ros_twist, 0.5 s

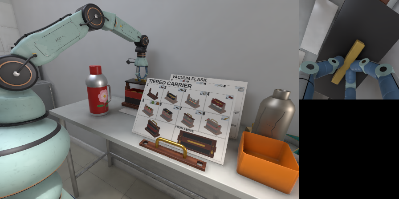R 578 -265 1065, 0 0 -100, 97 -25 0, 8, tips 0 -18 147, 7 7 143, -6 7 143. Base. Camera -342 -585 1238, 91 25 -32, 27 -96 3

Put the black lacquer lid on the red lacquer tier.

twist: {linear: {x: 0.003, y: 0.000, z: -0.038}, angular: {x: 0.04, y: 0.11, z: 0.01}}
gripper: {position: 0.000}
thumb: {thumb_x: 0.000, thumb_y: 0.000, thumb_z: 0.000}
index: {index_x: -0.001, index_y: 0.004, index_z: -0.002}
middle: {middle_x: 0.004, middle_y: 0.003, middle_z: -0.002}
cmd_vel: {linear: {x: 0.000, y: 0.000}, angular: {z: 0.000}}
